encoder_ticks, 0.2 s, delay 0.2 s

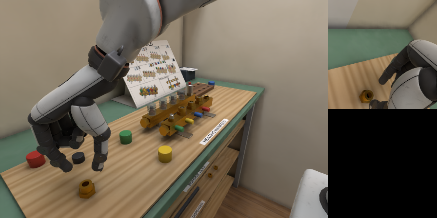R joints -39 8 103 -8 38 -15, 519 410 85, 0 -2 -100, 74 67 -2, 22, tips 21 36 176, 22 97 178, 9 62 105, -14 57 94, -30 56 85. Torso joints 325. Base. Camera 209 499 321, 63 -66 -41, -73 -68 -2
1599,2140,3219,1958,2486,1883,22,21,36,176,22,97,178,9,62,105,-14,57,94,-30,56,85,325,0,0,2048

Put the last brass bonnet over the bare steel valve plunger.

1601,2141,3235,1981,2458,1884,21,21,36,176,22,96,178,9,62,105,-14,57,94,-30,55,84,325,0,0,2048
